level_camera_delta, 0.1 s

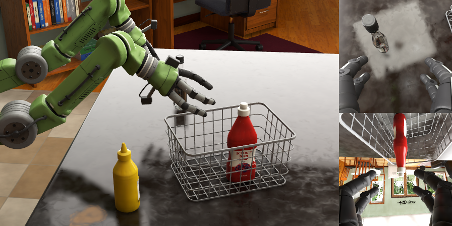R 76 612 1259, 85 53 0, 0 1 100, 70, tips 19 -43 147, 18 43 147, -18 43 146, -18 -42 146. L -66 696 1661, 49 87 3, 8 0 -100, 107, tips 18 63 148, 18 -60 148, -18 -59 148, -18 59 148. Camera 865, -1 46 89, 100 2 0

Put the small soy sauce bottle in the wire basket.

R447497482500501509501t500500500i500500500m500500500r500499500 L520480520503493482502t500501499i500496499m500495499r500505499
